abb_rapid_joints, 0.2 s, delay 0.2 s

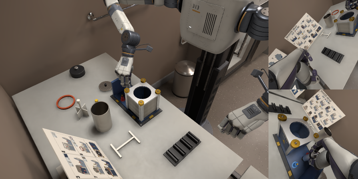R joints 88 58 -111 128 40 -50 61, 462 -162 999, 1 -1 -100, 89 46 0, 17, tips 14 30 124, 24 62 125, 6 62 125, -10 43 56, -22 42 50. L joints 80 94 -83 125 87 -50 4, 433 354 1098, 0 0 -100, -88 48 0, 20, tips 17 -23 106, 17 -72 108, 6 -44 74, -10 -40 66, -22 -39 59. Torso joints 809. Base. Camera 907 404 1678, -46 -53 -71, -73 68 -3
T_ROB_R: MoveAbsJ [87.6,58.5,-111.1,128.0,40.3,-50.2,61.4], vmax, fine, tool0;
T_ROB_R: g_MoveTo 17.1;
T_ROB_R: Set_thumb [14.4,29.8,123.9];
T_ROB_R: Set_index [23.8,62.0,125.1];
T_ROB_R: Set_middle [5.8,61.9,125.5];
T_ROB_R: Set_ring [-9.8,42.5,56.3];
T_ROB_R: Set_little [-22.0,41.7,50.5];
T_ROB_L: MoveAbsJ [79.8,94.3,-83.5,125.4,86.5,-49.8,3.6], vmax, fine, tool0;
T_ROB_L: g_MoveTo 20.1;
T_ROB_L: Set_thumb [16.7,-22.7,106.0];
T_ROB_L: Set_index [16.6,-71.8,108.0];
T_ROB_L: Set_middle [6.3,-43.9,73.8];
T_ROB_L: Set_ring [-10.0,-40.4,66.0];
T_ROB_L: Set_little [-21.6,-39.3,59.3];
Set_torso [809.3];
Set_base [0.0,0.0,0.0];

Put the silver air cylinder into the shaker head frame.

T_ROB_R: MoveAbsJ [86.4,57.7,-111.1,127.7,37.9,-51.0,62.6], vmax, fine, tool0;
T_ROB_R: g_MoveTo 2.5;
T_ROB_R: Set_thumb [15.1,45.8,119.0];
T_ROB_R: Set_index [22.4,53.4,122.4];
T_ROB_R: Set_middle [5.4,53.2,121.1];
T_ROB_R: Set_ring [-9.9,41.8,56.5];
T_ROB_R: Set_little [-21.6,41.8,50.3];
T_ROB_L: g_MoveTo 19.8;
T_ROB_L: Set_thumb [17.0,-22.8,106.5];
T_ROB_L: Set_index [16.5,-72.3,108.2];
T_ROB_L: Set_middle [6.4,-43.1,73.5];
T_ROB_L: Set_ring [-9.5,-40.1,66.0];
T_ROB_L: Set_little [-21.4,-39.4,59.3];
Set_base [0.0,0.1,0.0];
